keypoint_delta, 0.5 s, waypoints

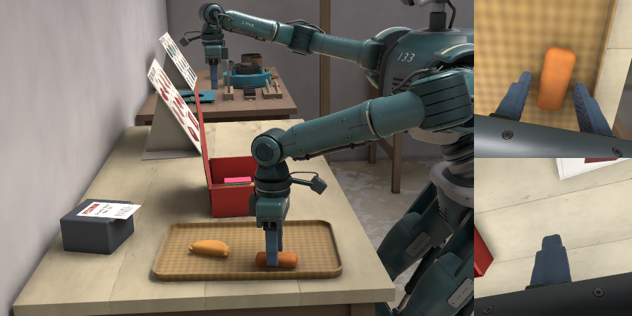R -79 307 1740, 0 100 0, -3 0 100, 0. L 52 505 1017, 0 100 0, -21 0 -98, 50. Base. Camera 538, -1 30 96, 100 4 0

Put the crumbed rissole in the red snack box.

R500500499500500502500500502 L501513500501500499499500500 B500501500
